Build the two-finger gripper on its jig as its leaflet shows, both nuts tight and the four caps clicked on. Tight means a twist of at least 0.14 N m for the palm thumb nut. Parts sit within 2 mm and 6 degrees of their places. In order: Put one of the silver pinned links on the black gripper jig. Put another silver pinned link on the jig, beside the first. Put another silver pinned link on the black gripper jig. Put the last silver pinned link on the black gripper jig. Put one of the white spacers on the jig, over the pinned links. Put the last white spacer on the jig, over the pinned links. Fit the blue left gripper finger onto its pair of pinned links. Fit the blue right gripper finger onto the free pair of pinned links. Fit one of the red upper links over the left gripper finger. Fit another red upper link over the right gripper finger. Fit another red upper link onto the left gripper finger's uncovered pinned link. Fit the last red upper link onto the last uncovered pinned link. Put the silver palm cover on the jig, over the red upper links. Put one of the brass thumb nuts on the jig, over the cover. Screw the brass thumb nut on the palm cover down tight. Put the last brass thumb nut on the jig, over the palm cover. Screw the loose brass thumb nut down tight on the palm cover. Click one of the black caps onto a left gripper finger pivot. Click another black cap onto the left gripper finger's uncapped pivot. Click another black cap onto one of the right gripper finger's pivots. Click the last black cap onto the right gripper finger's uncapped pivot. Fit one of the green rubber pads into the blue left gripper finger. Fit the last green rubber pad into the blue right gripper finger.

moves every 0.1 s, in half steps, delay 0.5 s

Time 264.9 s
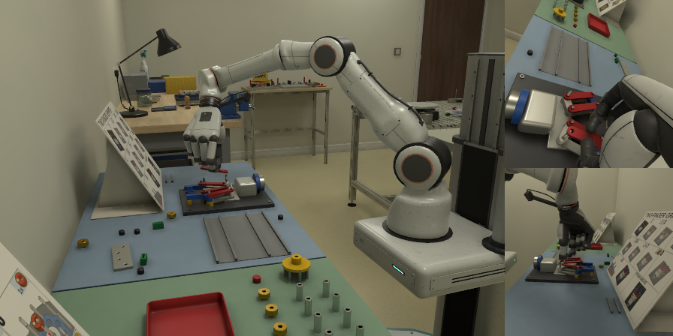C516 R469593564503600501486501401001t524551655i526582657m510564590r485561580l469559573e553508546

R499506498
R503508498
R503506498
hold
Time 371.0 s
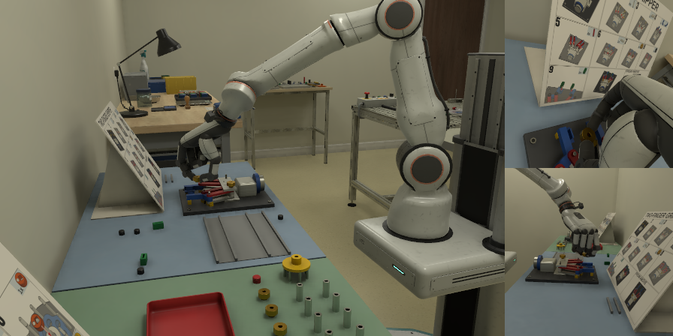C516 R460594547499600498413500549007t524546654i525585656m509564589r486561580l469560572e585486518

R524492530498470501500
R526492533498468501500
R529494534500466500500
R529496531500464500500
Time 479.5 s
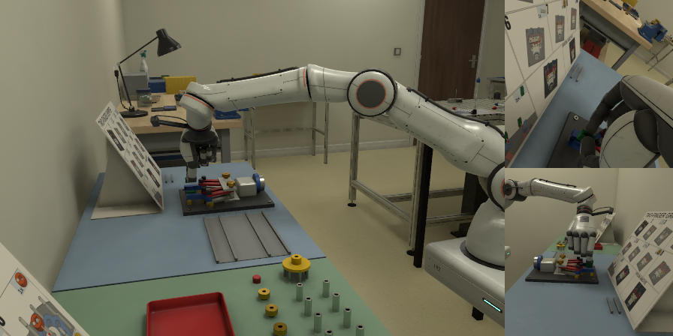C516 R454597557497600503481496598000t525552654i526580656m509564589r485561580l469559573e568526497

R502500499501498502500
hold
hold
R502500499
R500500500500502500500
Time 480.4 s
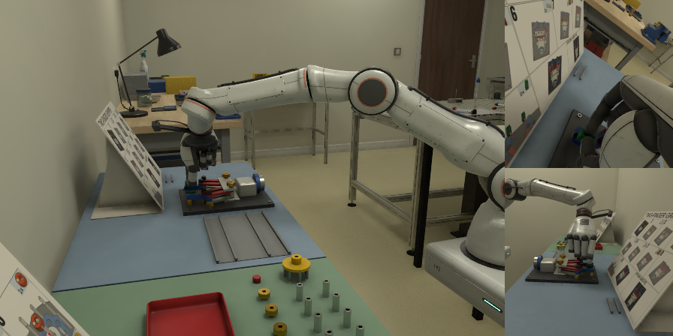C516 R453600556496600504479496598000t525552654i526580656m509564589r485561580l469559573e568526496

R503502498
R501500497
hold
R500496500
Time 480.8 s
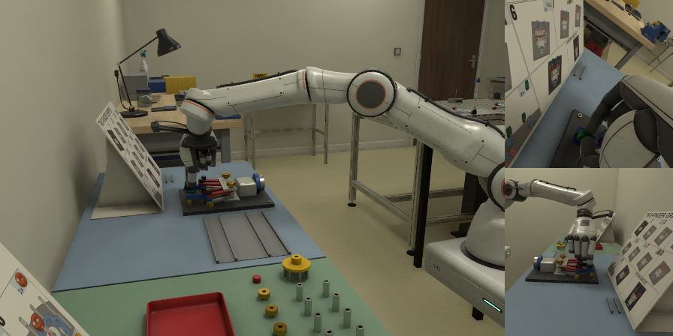C516 R453600556496600504479496598000t524552654i526580656m509564589r485561580l469559573e568527496

R500498500
R503500498
R503502498
R502502499
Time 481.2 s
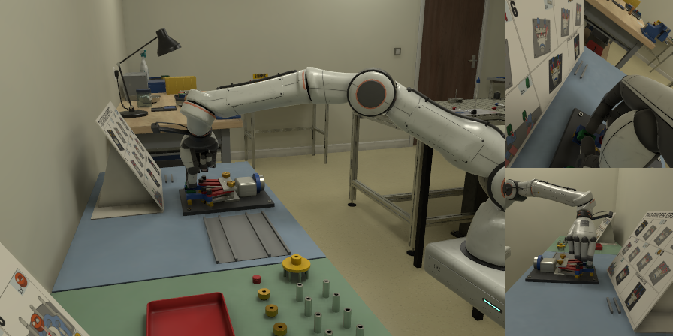C516 R453601556497600504479496598000t525552654i526580656m509564589r485561580l469559573e568527496

hold
hold
hold
Rt501504498i501496498
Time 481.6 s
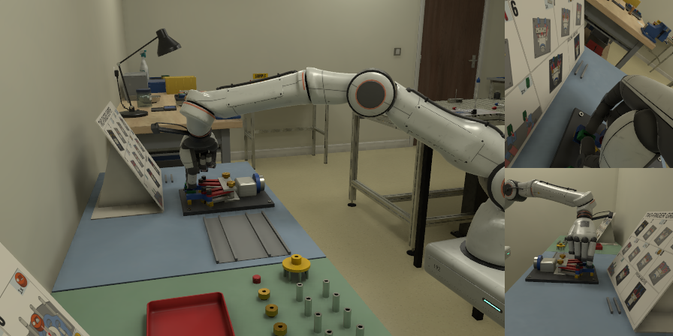C516 R453601556497600504479496598000t525552654i526580656m509564589r485561580l469559573e568527496

Rt499500500i500499500
Rt500499500i500501500
Rt500498500i500502500
Rt501498500i500503500
Rt500497500
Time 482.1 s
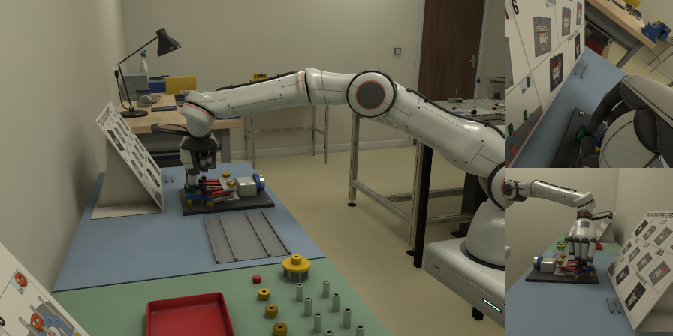C516 R453602556497600504479496598000t525552654i526580656m509564589r485561580l469559573e568527496

Rt500498500i499503500m500500501r500500501l500500501
Rm500499507r500498506l500500504
Rm500497510r500498505l501497507
Rm500497511r500497509l501498505
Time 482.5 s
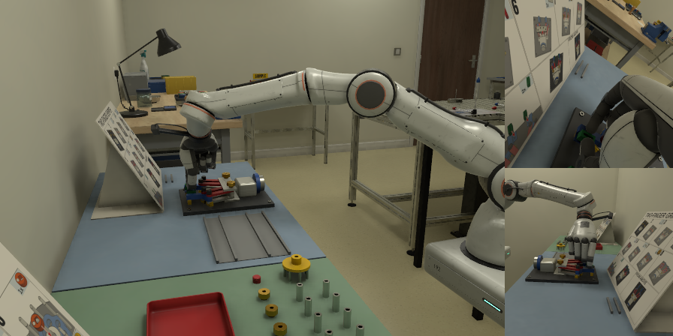C516 R453602556497600504479496598001t524550654i526582656m509564589r485561580l469559573e568527496

R502490499m499499509l502496505
R503478501m499501506r500499507l501498504
R508460497m500501503r500500503l501498504
R519440493499500498500m500501502r500500503
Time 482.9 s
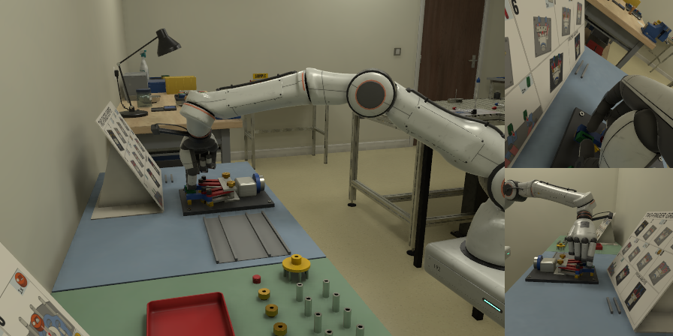C516 R453602556497600504479496598005t524548654i525585656m509563593r485560583l468559575e568527496

R527434487498500497500l500501502
R530448488498500494500
R527466490498500494500m500500501
R521476492497500495500
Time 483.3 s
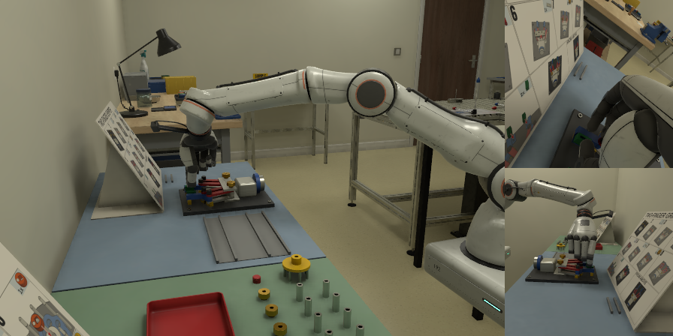C516 R453598556496600504479496598005t524548654i525586657m509561604r486557592l470555583e568526496

R516482492l501500500
R514486496
R512488497499500498500
R511488498
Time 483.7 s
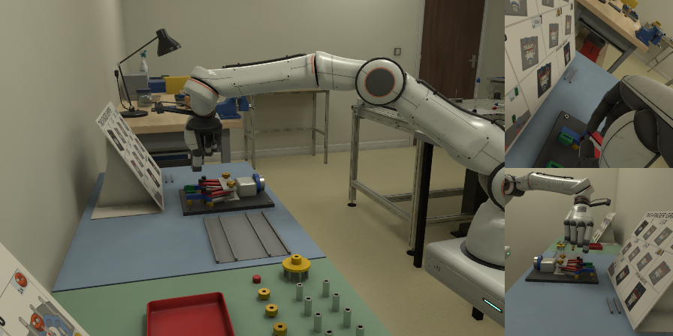C516 R458587554499600503479497598005t524548654i525586657m509562605r486557594l469555584e572520495

R510488496499500498500
R511490495
hold
R506496498
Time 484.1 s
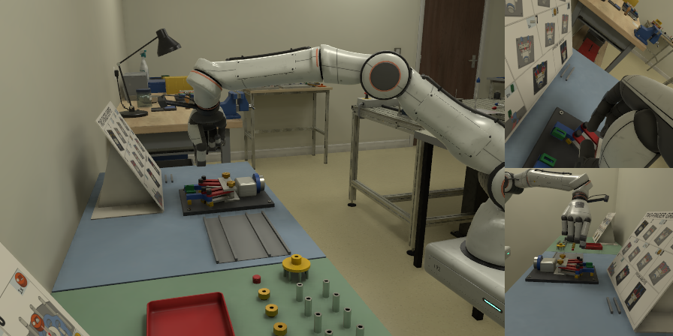C516 R462584553501600501479499598005t524548654i525586657m509561605r486557594l470556584e574517495

hold
hold
hold
R508496479
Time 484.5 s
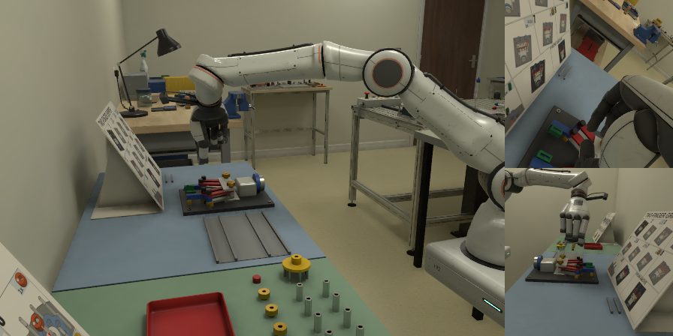C516 R463582552501600501479500598005t524548654i525586657m509561605r486557594l470556584e575516494

R516494454
R525488425
R531486407
R530488410
R528494428
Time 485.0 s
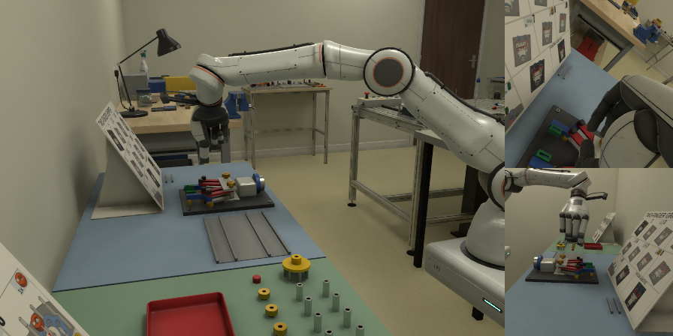C516 R464582551502600500479500598004t524548654i525586657m509561605r486557594l470556584e576515494

R522496446
R519496459
R516496469
R512496474
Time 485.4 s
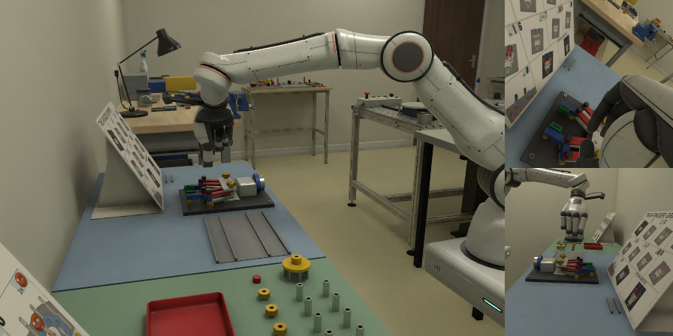C516 R470580533501600501479499598004t524548654i525586657m509561605r486557594l470556584e584506486

R510498475
R513498475
R513498480
R509498485
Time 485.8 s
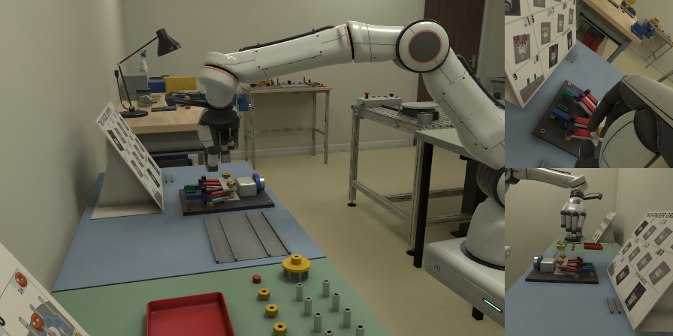C516 R473580524501600501480499598004t524548654i525586657m509561605r486557594l470556584e587503483

R506498491
hold
hold
hold
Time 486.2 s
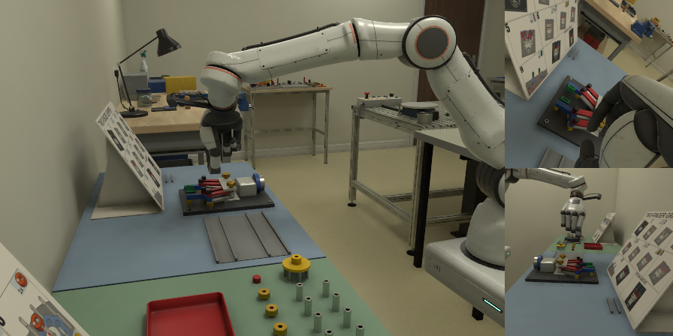C516 R475579518501600501479499598004t524548654i525586657m509561605r486557594l470556584e589501481

hold
hold
R501500502
hold
R503498501
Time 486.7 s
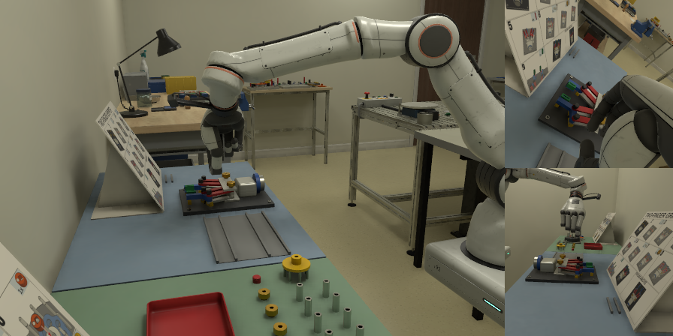C516 R476579517502600501479500598004t524548654i525586657m509561605r486557594l470556584e590500480

hold
hold
hold
hold
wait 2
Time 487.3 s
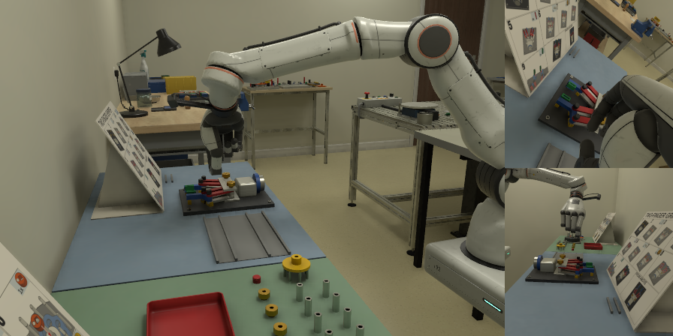C516 R476579517502600501479500598004t524548654i525586657m509561605r486557594l470556584e590500480

hold
hold
hold
hold
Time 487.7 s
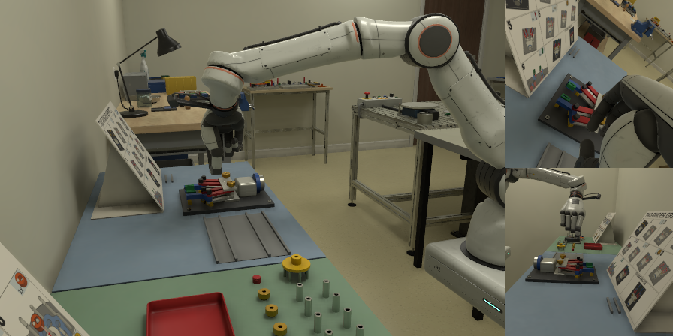C516 R476579517502600501479500598004t524548654i525586657m509561605r486557594l470556584e590500480

hold
hold
hold
hold
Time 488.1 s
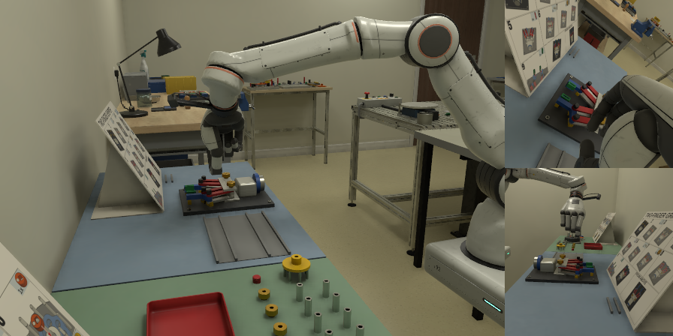C516 R476579517502600501479500598004t524548654i525586657m509561605r486557594l470556584e590500480

done
